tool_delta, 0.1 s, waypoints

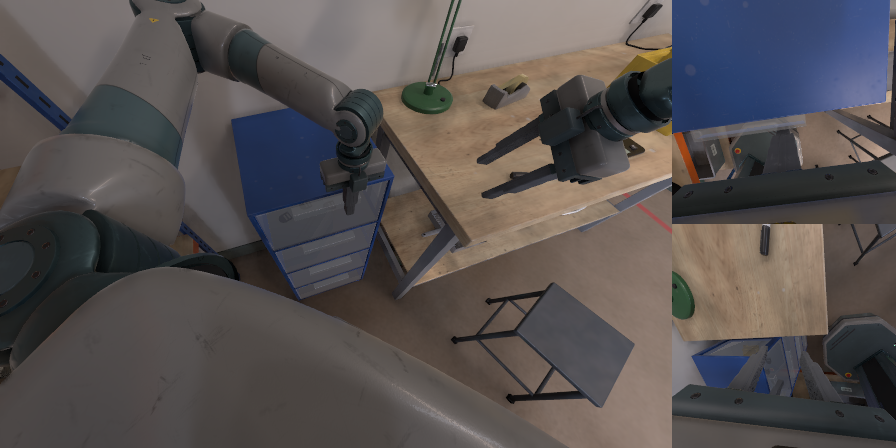R 290 330 304, -23 93 30, -1 30 -95, 60. L 34 496 345, 0 100 0, 95 0 32, 0. Camera 675, 0 86 52, 100 0 0

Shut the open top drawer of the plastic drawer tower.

R501500500500500500500 L503500500500501500500
